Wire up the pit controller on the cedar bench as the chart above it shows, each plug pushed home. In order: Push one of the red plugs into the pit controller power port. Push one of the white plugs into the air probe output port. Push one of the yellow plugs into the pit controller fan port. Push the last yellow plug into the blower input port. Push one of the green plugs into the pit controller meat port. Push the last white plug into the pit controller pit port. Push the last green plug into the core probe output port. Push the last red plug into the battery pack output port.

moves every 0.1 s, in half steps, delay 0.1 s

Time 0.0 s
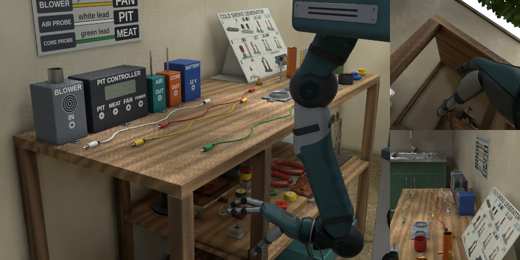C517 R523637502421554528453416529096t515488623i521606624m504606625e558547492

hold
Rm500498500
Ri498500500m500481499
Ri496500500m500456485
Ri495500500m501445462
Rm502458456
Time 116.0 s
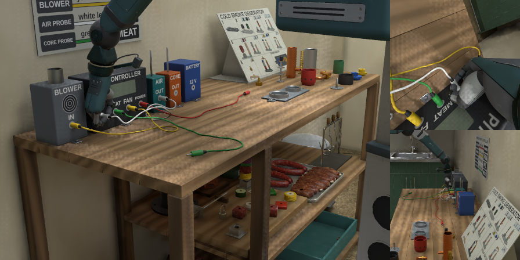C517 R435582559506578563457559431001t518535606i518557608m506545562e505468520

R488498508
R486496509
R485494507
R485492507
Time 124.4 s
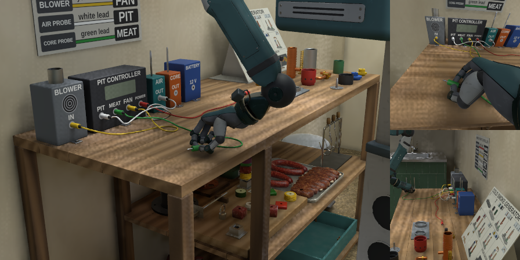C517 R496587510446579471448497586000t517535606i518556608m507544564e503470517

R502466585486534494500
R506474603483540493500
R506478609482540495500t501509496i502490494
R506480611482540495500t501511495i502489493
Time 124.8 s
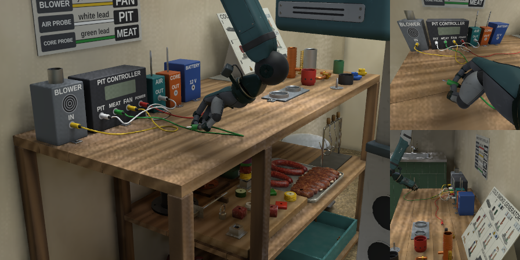C517 R497579525443578475468507594001t518534606i519556609m507545562e510456528

R505480614482538495500t501513493i501487491
R507482615482538495500t502515492i499485490
R507486615482536495500t504517490i497485490
R509492615482536495500t505518488i500483488
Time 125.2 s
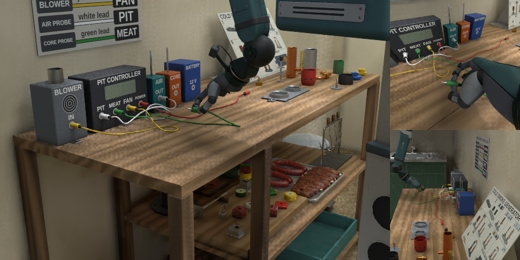C517 R497575548439577481496520598001t516534607i522556608m507545562e521444540

R509494615482534497500i502483489
R510498617482534497500
R508500617482532497500t504518489
R507504615483530499500
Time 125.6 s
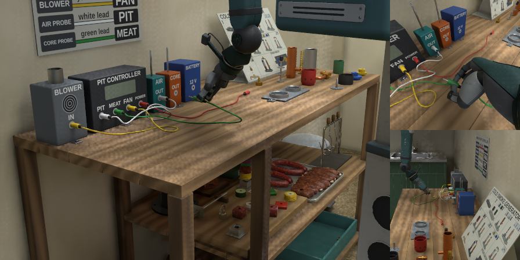C517 R498574571436576487520533592001t517535606i519556608m507545562e531439547

R509506613485530499500
R510508610485528499500
R505508608485526499500
R489514598485522499500
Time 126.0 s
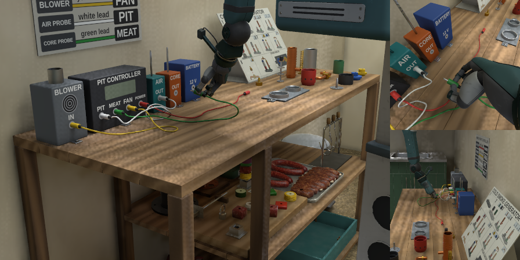C517 R499575594434575491539543581001t518535606i519556608m507545562e538441553

R475518586487518500500
R468522565489512499500
R470520543491506499500
R477516526
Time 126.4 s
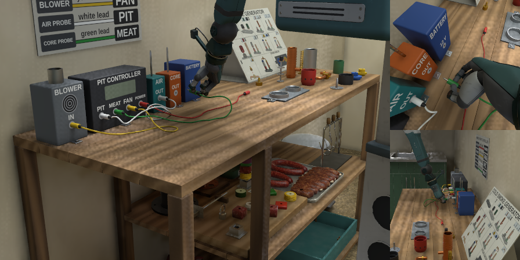C517 R494579612434575493549551571001t518535606i519556609m507545562e539449557

R484510516498502501500
R492506509t502516491i503484490
Rt502512493i502488492
Rt501508496i501492495
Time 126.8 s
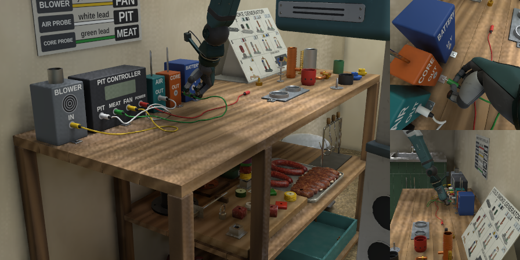C517 R490582615434575492551553568001t518535606i519556609m507545562e538454557

R502498499
hold
hold
hold
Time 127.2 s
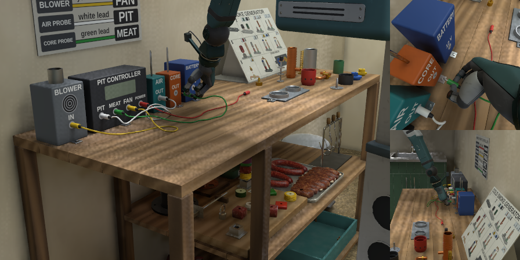C517 R490582615434575492551552568001t518535606i518556609m507545562e538454557

R494500506499496498500
R487502511500490494500
R485502513500488494500
R487502512500488494500
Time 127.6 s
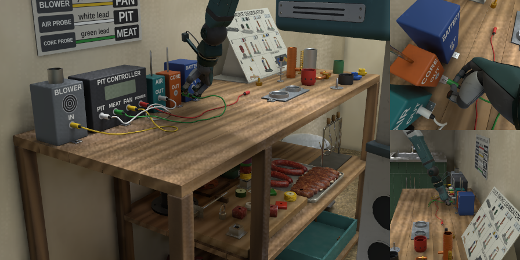C517 R488582617436576489549551571001t518535606i518556609m507545562e538456558

R491500511499490496500
R494500508499494496500
R497500503
hold
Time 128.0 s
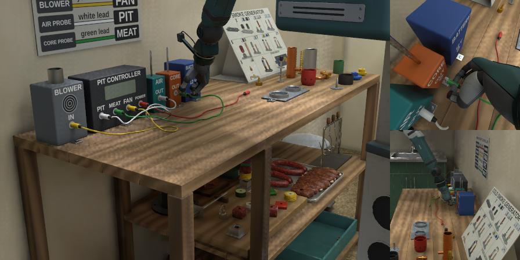C517 R487582619439578485546550573001t518535606i518556609m507545562e537458558

hold
hold
hold
R499500503495502497500
R499498503492502496500
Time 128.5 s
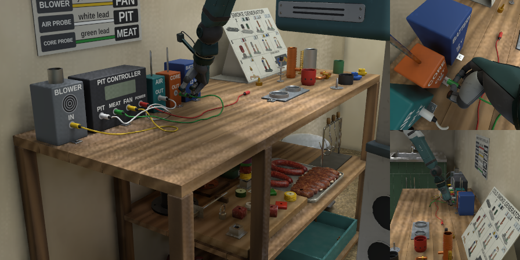C517 R487582619439578485546551573001t518535606i518556609m507545562e537458558

R497498503
R497500503497500499500
R497500503
R495500504
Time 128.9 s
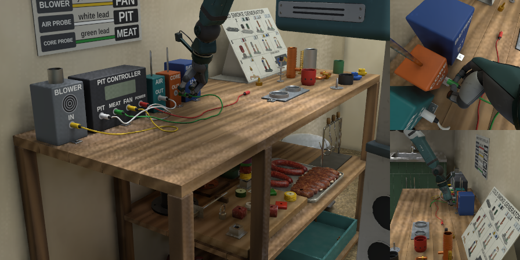C517 R486582619441579482548552571001t518535606i518556609m507545562e537459558

R495500504
R493500504
hold
R497500503t502509495i502491494
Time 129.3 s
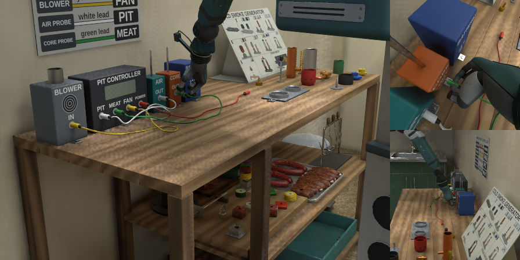C517 R485582620441578482548552570001t518535606i518556608m507545562e537460558

Rt502511494i502489493
Rt502513493i503488492
Rt502515492i503486491
Rt503516491i504484490
Rt503518490i504483489
R497498503t503518489
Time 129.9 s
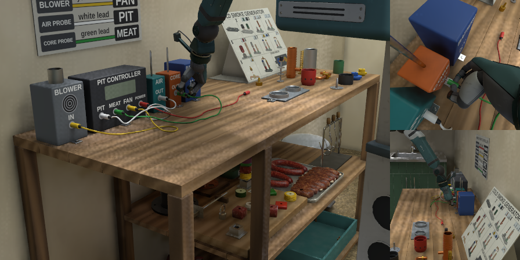C517 R485582620441578482548552570001t518535606i518556608m507545562e537461558

R494498506
R492498507
R492498507
R490496507
